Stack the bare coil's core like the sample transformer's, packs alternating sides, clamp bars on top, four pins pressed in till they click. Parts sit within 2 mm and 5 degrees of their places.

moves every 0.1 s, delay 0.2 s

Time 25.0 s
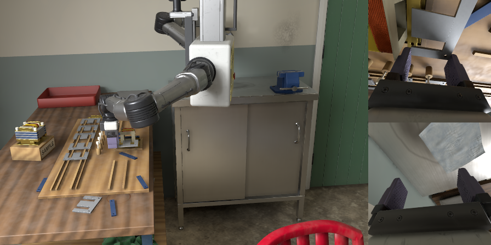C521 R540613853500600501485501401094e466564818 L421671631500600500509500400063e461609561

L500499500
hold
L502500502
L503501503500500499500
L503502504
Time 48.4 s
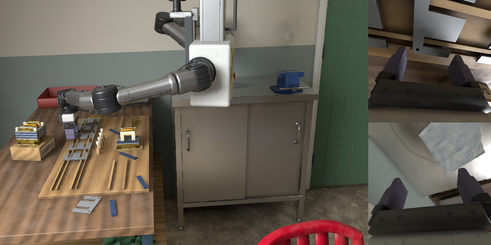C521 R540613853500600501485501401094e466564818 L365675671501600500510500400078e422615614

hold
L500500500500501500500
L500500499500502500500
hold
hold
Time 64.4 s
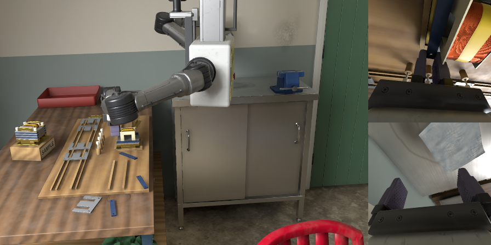C521 R540613853500600501485501401094e466564818 L419668655500600500509500400015e442612577

L501501499
L502503499
L503505499
L502505499
hold
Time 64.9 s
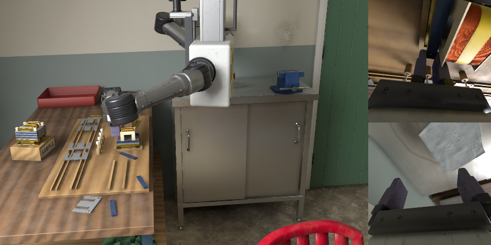C521 R540613853500600501485501401094e466564818 L419669655500600500509500400015e443612577

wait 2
L500500500500500500540
L500499500500500500540
L500498500500500500540
L499497500500500500540
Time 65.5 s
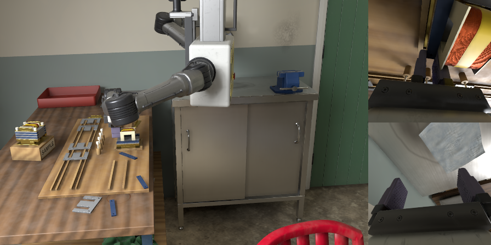C521 R540613853500600501485501401094e466564818 L420670654500600500509500400015e443612577

L498493501500500500540
L496488502500501500540e497491502
L493485507500506500533
L490485514500514500500
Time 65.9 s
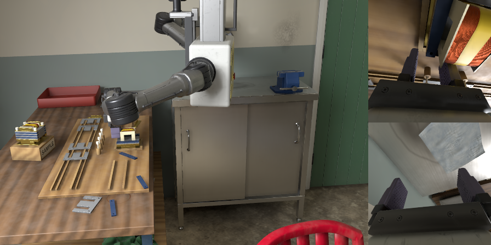C521 R540613853500600501485501401094e466564818 L419668655500600500509500400045e443612577

L488486521500525499500
L486487526500534500500
L484489530500541500500
L484493532500544500500
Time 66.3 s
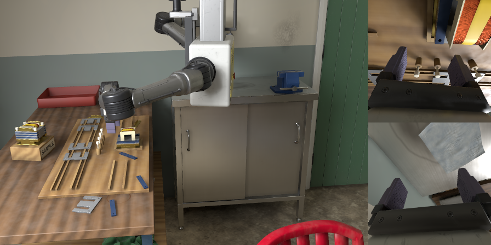C521 R540613853500600501485501401094e466564818 L415662661501600500484500401078e436608584

L485495534500545500500e480495532
L487497535500545501500e481494534
L487497536500544501500
L486498537500544500500
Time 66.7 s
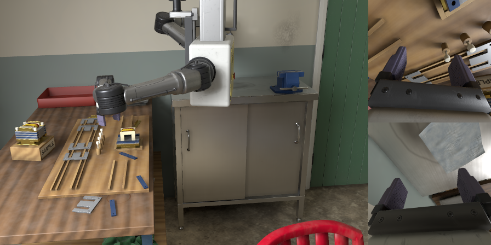C521 R540613853500600501485501401094e466564818 L408659674501600500429500429078e427606597

L485498537500545500500
L486499535500545500500
L486500535500545500500e490498534
L486501535500545500500e491497536
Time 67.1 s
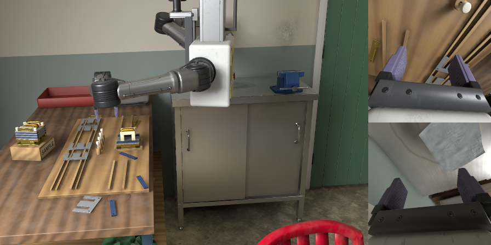C521 R540613853500600501485501401094e466564818 L402658689500600499401500485078e421606612

L486502536501544501500e492497538
L487503536501544500500
L487504535500545500500
L487506534500545501500
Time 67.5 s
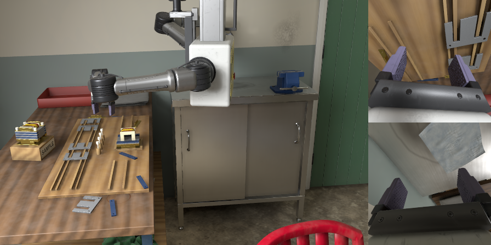C521 R540613853500600501485501401094e466564818 L397658701500600499408500540078e418605623

L487509533501544501500
L487511530501542500500
L489512525500536500500
L492512520500529501500e502504524
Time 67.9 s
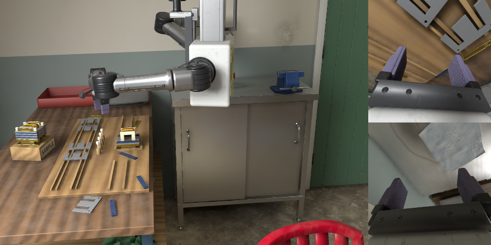C521 R540613853500600501485501401094e466564818 L390661717500600500457500590078e417608642

L495514513500517501500e502504516
L497514508500507500500
L498510503
hold
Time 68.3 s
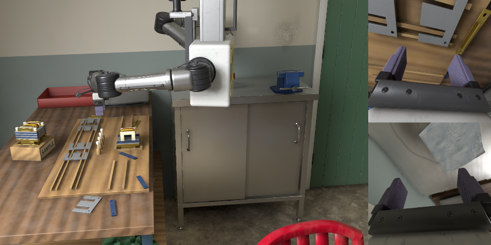C521 R540613853500600501485501401094e466564818 L387667725500600500490500600078e417610650

hold
L500500500
L500501500
L500505500
L500510500
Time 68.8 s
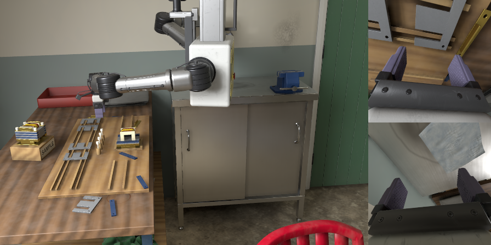C521 R540613853500600501485501401094e466564818 L386668725500600500491500600078e418611651

L500514501
L499516501
L500514500
L500511500
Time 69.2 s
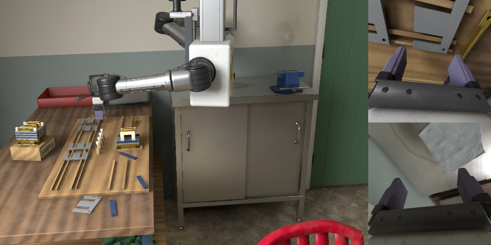C521 R540613853500600501485501401094e466564818 L386672725500600500491500600078e418613651

L500506500
L500503500
hold
hold
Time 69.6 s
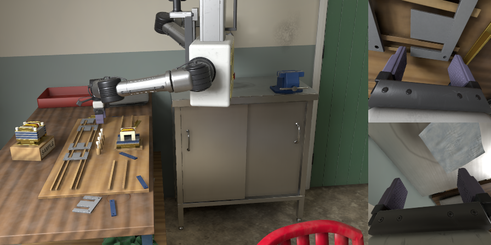C521 R540613853500600501485501401094e466564818 L386676726500600500491500600078e418615652

L500501500500500500460
L500501500500500500460
L500501500500500500460
L500501499500500500460
L501501499500500500460
L501501500500500500490
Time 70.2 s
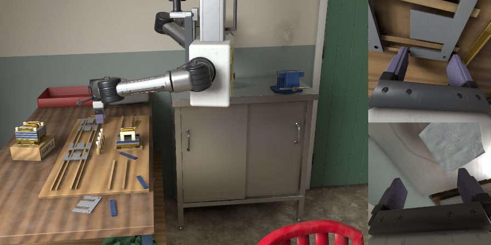C521 R540613853500600501485501401094e466564818 L386676726500600500491500600068e418616652

L501501500500500500490
L501501500500500500490
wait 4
L501495499
L501490497500499500500
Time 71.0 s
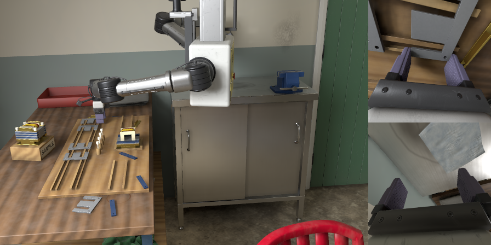C521 R540613853500600501485501401094e466564818 L386676725500600500490500600063e418616652

L502486490500494500500
L504487482500487500500
L507486471500476500500e496490468
L509485462500467500500e497488459
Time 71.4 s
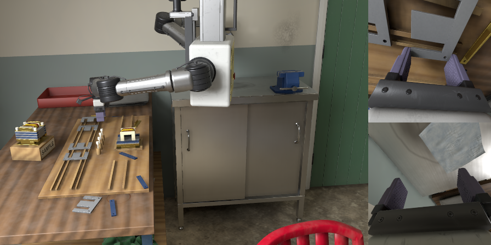C521 R540613853500600501485501401094e466564818 L387673723500600500485500599063e418614649

L509484454500460500500
L510485449500457500500
L512484448500456500500
L514484449499456500500
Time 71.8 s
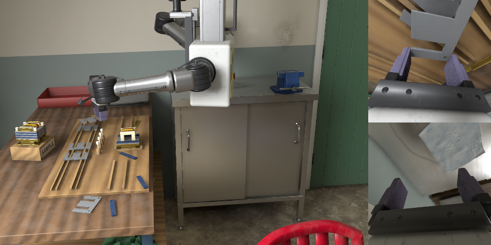C521 R540613853500600501485501401094e466564818 L392666704499600500434499575063e418610627

L513485449499456499500e512490451
L513487449500455499500
L514488449500456500500
L516488449499456500500
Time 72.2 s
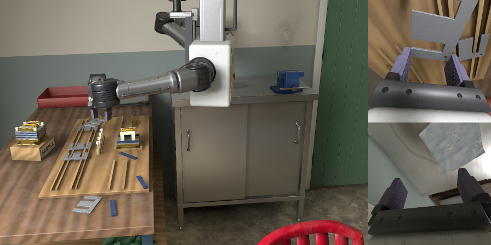C521 R540613853500600501485501401094e466564818 L398660683500600500402500522063e423607606

L515488450499456500500
L513490450500455499500e527492455
L512492449500456499500
L513494449500456500500
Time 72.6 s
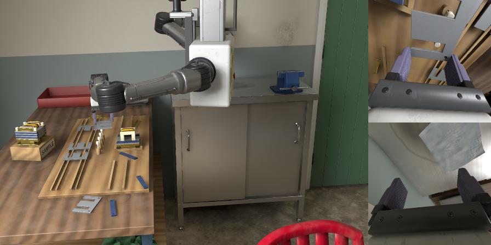C521 R540613853500600501485501401094e466564818 L405656663500600500408500460063e434605586

L515497451499456500500
L515498454499456499500
L515501457500456499500
L516505460500458500500
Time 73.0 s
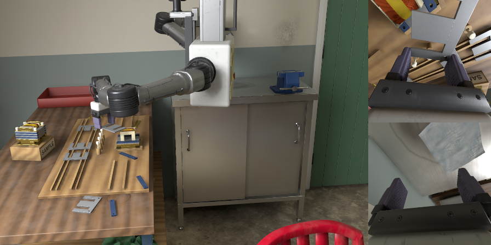C521 R540613853500600501485501401094e466564818 L411654643500600500450500414063e448604570

L516510468500462500500
L514516478500469499500
L512523491500481499500
L510528500499492499500e502504498
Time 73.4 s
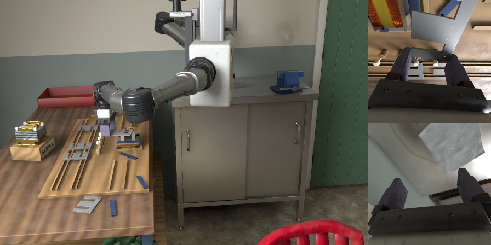C521 R540613852500600501485501401094e466564818 L417657630500600500497500400063e459604562

L508525505
L504517506500500500500
L502509504
hold
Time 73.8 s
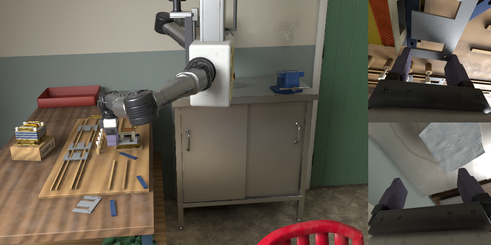C521 R540613853500600501485501401094e466564818 L421667630500600500509500400063e461606561

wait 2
L500500501
L502500502
L503501504
L502501504
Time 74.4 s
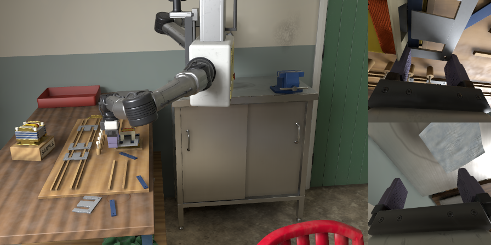C521 R540613853500600501485501401094e466564818 L421669631500600500509500400063e461607561

L501501504
L500500504
L499499505
L499499505
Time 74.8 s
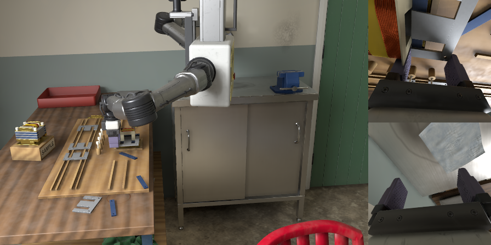C521 R540613853500600501485501401094e466564818 L422670633500600500509500400063e459608562

L499499505
L500500505
L500500505
L500499505
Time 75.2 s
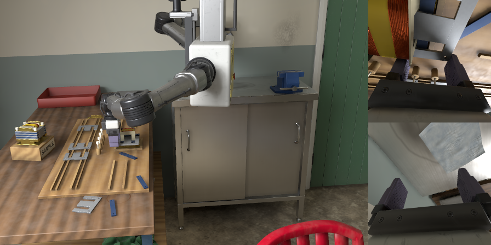C521 R540613853500600501485501401094e466564818 L422670635500600500509500400063e458608563

L500499506
L500499505
L499500505
L499500505
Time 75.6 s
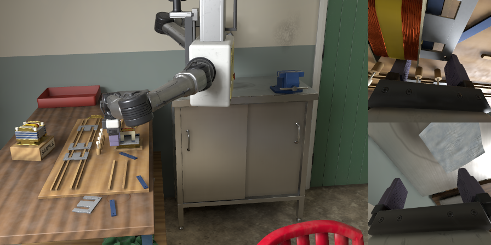C521 R540613853500600501485501401094e466564818 L421670637500600500509500400063e456609564

L499499506
L500499506
L500499505
L500500503
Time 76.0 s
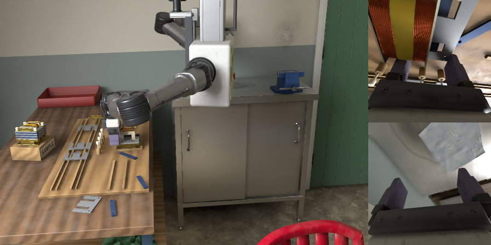C521 R540613853500600501485501401094e466564818 L421670639500600500509500400063e454609566

hold
hold
hold
L500500500500500500514
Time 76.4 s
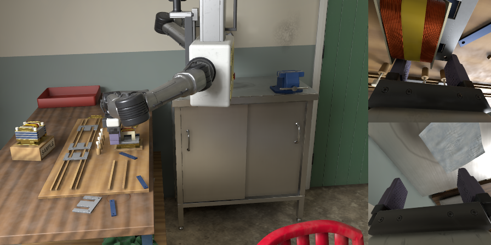C521 R540613853500600501485501401094e466564818 L421670641500600500509500400063e453609567

L500499500500500500506
hold
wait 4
L500498500
L500496500
